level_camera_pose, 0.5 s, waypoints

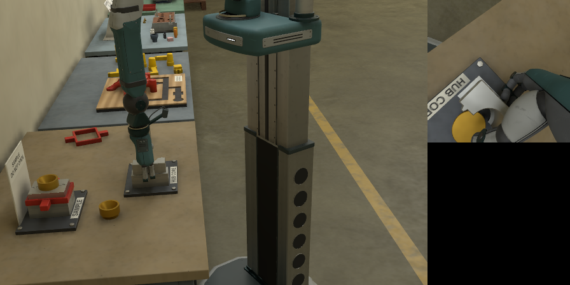R -243 759 1513, -8 80 60, 11 60 -79, 47, tips 22 9 126, 23 71 97, 5 73 102. Base. Camera 831, -2 41 91, 100 4 0
R439690628492580560511560421047t500500500i500500500m500500500 B500500500

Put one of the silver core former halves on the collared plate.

R439690628492580560511560421069t493479497
